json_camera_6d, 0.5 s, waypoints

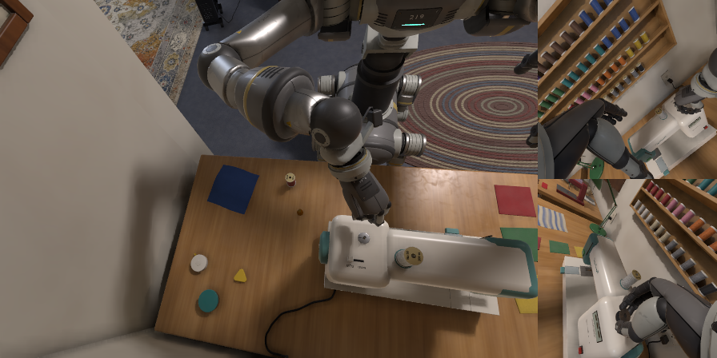R 185 52 496, 17 37 91, 52 76 -40, 15, tips 12 26 104, 20 53 105, 5 54 105, -8 36 48, -18 34 44. L 295 -87 291, 16 37 91, 14 -92 35, 81, tips 13 10 103, 18 -89 104, 3 -89 105, -11 -90 102, -24 -88 86. Camera 828, -16 -37 -91
{"right": {"position": [0.185, 0.052, 0.496], "rotation": [0.838, -0.541, 0.066, 0.519, 0.755, -0.400], "gripper": 0.015, "thumb": [0.012, 0.026, 0.104], "index": [0.020, 0.053, 0.105], "middle": [0.005, 0.054, 0.105], "ring": [-0.008, 0.036, 0.048], "little": [-0.018, 0.034, 0.044]}, "left": {"position": [0.295, -0.087, 0.291], "rotation": [-0.976, -0.075, 0.203, 0.145, -0.924, 0.353], "gripper": 0.081, "thumb": [0.013, 0.010, 0.103], "index": [0.018, -0.089, 0.104], "middle": [0.003, -0.089, 0.105], "ring": [-0.011, -0.090, 0.102], "little": [-0.024, -0.088, 0.086]}}

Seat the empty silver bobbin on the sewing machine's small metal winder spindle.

{"right": {"position": [0.183, 0.101, 0.481], "rotation": [0.841, -0.537, 0.066, 0.515, 0.757, -0.402], "gripper": 0.000, "thumb": [0.012, 0.034, 0.102], "index": [0.019, 0.049, 0.104], "middle": [0.005, 0.050, 0.103], "ring": [-0.008, 0.036, 0.048], "little": [-0.018, 0.035, 0.043]}, "left": {"position": [0.295, -0.087, 0.292], "rotation": [-0.976, -0.076, 0.202, 0.145, -0.924, 0.353], "gripper": 0.081, "thumb": [0.013, 0.010, 0.103], "index": [0.018, -0.089, 0.104], "middle": [0.003, -0.089, 0.105], "ring": [-0.011, -0.090, 0.102], "little": [-0.024, -0.088, 0.086]}}
